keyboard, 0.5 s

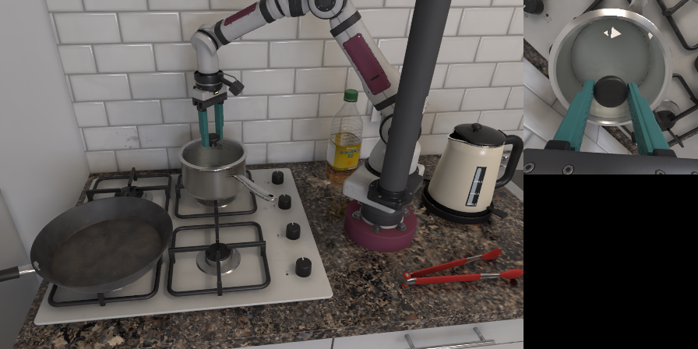R -121 473 912, 0 100 0, -62 0 -79, 40. Camera 652, 1 54 84, 100 -1 0

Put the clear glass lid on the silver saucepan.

> f1 z40
